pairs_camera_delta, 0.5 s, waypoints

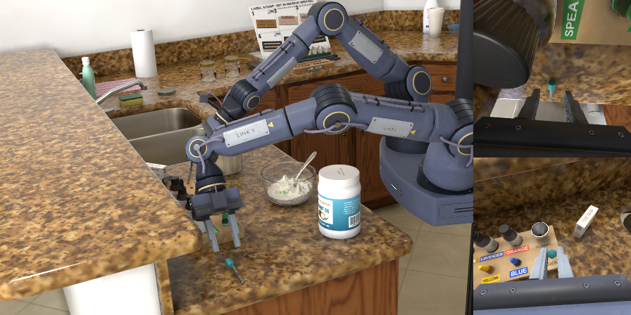R -119 -5 1731, -65 75 12, -22 -34 91, 14. L -24 196 1379, 25 95 -21, 94 -19 29, 40. Base. Camera 732, -7 -93 -37

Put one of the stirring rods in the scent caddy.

R: position x=-1 y=+2 z=+0 rotation rx=+0.7 ry=+0.9 rz=-2.5 grip=-14 | L: position x=+0 y=+0 z=+0 | base forward=+0 left=+0 turn_left=+0.0
